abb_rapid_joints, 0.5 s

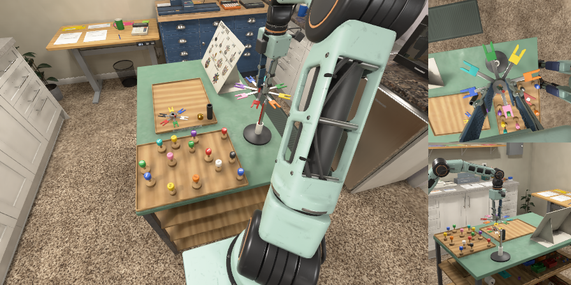R joints 38 33 23 74 -13 76 69, 546 -223 300, 0 0 -100, -99 -11 0, 33. Torso joints 431. Base. Head -15 50. Camera -6 115 703, 62 -17 -77, -26 -97 0
MoveAbsJ [37.5,32.7,22.7,73.6,-12.6,76.2,68.8], vmax, fine, tool0;
g_MoveTo 32.7;
Set_torso [430.8];
Set_base [0.0,0.0,0.0];
Set_head [-15.0,50.0];

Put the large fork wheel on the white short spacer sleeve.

MoveAbsJ [35.3,35.9,17.1,67.2,-10.7,78.0,85.4], vmax, fine, tool0;
g_MoveTo 26.8;
Set_base [0.0,0.2,0.0];
Set_head [-14.9,49.9];
